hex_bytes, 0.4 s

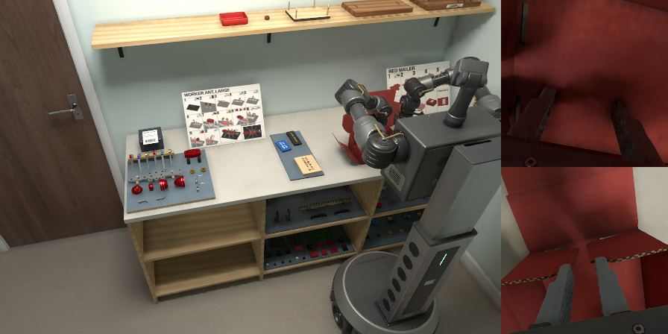R 776 1153 1545, 0 100 0, 24 0 -97, 24. L 620 1222 1489, 0 100 0, 97 0 24, 59. Base. Camera 2037, 0 66 75, 100 0 0

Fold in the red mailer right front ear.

78B7F5804800800800C36800800800800800800756800800800
